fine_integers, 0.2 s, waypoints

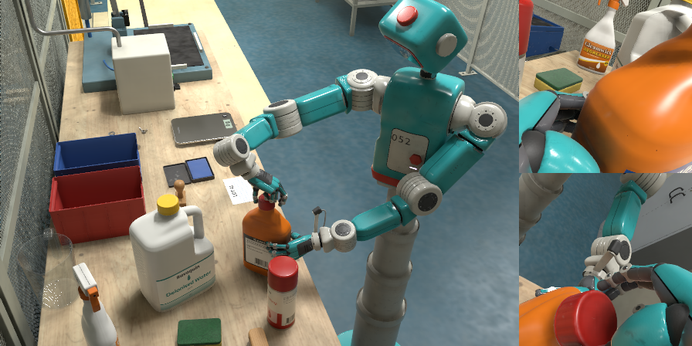R 367 -228 222, -1 1 -100, -42 91 1, 46, tips 10 2 82, 16 58 82, 5 58 83, -7 27 43, -14 26 39. L 374 -204 115, -6 -96 -26, -100 6 0, 52, tips 10 8 81, 18 -54 83, 2 -54 84, -8 -54 80, -18 -51 72. Camera 1174 227 988, -69 -41 -60, -51 86 0
36687,-22774,22178,6776,-30601,-134,4575,1016,246,8235,1610,5809,8245,457,5814,8261,-664,2682,4328,-1376,2560,3933,37414,-20420,11459,13487,-14350,10303,5230,953,800,8074,1800,-5422,8329,248,-5419,8352,-825,-5371,8021,-1823,-5097,7182

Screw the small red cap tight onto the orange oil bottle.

36724,-23416,22188,6761,-30602,-123,4413,1006,425,8272,1576,5740,8245,456,5829,8263,-667,2681,4335,-1430,2561,3858,37423,-20446,11477,13496,-14364,10245,3737,1253,-2200,8074,1347,-2581,7394,273,-3717,7877,-725,-4571,7921,-1723,-4798,7182
